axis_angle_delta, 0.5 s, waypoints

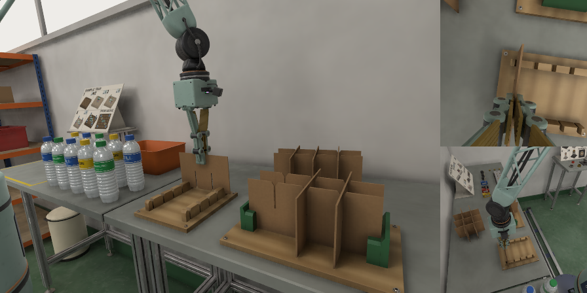R 555 -349 132, 0 0 -100, -100 -1 0, 2. Camera -53 -843 325, 80 56 -20, 56 -83 -7

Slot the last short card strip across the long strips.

position: -0.1 -1.3 8.5; rotation: 0.96 0.20 0.19 0.3; gripper: 0.0
